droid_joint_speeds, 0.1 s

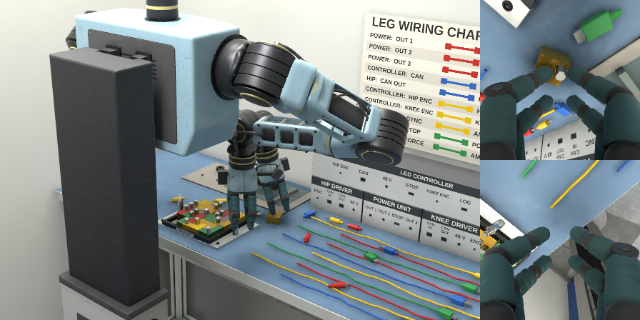R joints 57 35 -105 136 -134 88 59, 209 -72 101, 0 1 -100, -69 -73 -1, 20, tips 19 -18 131, 19 18 131, -19 18 131, -19 -18 131. L joints 42 18 -76 89 -140 74 113, 432 -12 40, 17 -16 -97, 70 71 0, 15, tips 19 16 131, 19 -15 131, -19 -16 131, -19 16 131. Torso joints 853. Base. Camera -854 -944 787, 72 59 -37, 64 -77 1

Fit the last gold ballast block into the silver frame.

[0.00, 0.00, 0.00, 0.00, 0.00, 0.00, -0.01, 0.82, 0.000, 0.000, 0.000, 0.000, 0.000, 0.000, 0.000, 0.000, 0.000, 0.000, 0.000, 0.000, 0.00, 0.00, 0.00, -0.01, 0.01, -0.01, -0.02, 0.96, 0.000, 0.000, 0.000, 0.000, 0.000, 0.000, 0.000, 0.000, 0.000, 0.000, 0.000, 0.000, 0.000, 0.000, 0.000, 0.00]
